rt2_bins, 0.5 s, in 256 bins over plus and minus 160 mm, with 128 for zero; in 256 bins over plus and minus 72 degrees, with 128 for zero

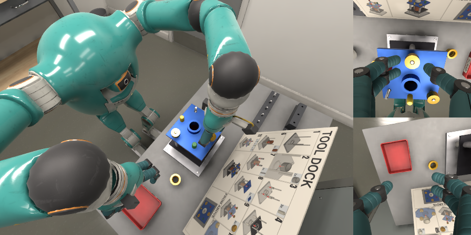R 518 -234 227, 1 1 -100, 10 99 1, 62, tips 0 -40 145, 12 39 146, -12 39 146. L 581 1 202, 0 0 -100, -1 -100 0, 36, tips 0 27 145, 12 -26 146, -12 -26 146. Base. Camera 626 -185 634, -32 34 -88, 79 61 -6

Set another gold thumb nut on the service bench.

0 128 128 128 128 128 128 128 128 128 128 128 128 128 128 128 128 129 128 113 128 128 128 185 128 126 128 128 130 128 128 130 128 128 128 128
